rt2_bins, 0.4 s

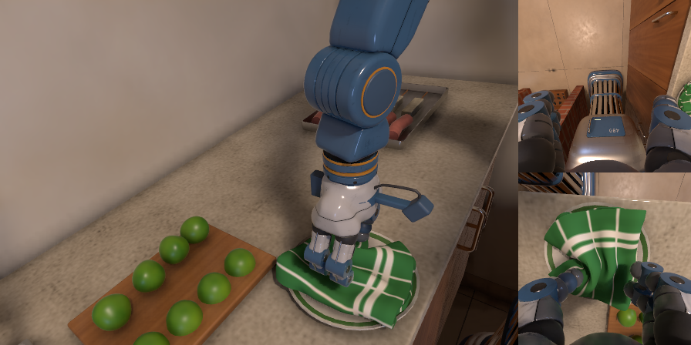R 374 -370 978, 0 0 -100, 100 0 0, 53, tips 0 -38 116, 15 39 117, -15 37 117. L 483 -11 1120, 0 0 -100, 0 -100 0, 115, tips 0 72 116, 15 -71 117, -15 -71 117. Camera 681 -220 1318, -62 -58 -53, -62 77 -13

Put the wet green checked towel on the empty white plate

0 128 128 188 128 128 128 105 128 121 128 128 132 128 128 134 128 128 128 128 128 128 128 0 128 128 128 128 128 128 128 128 128
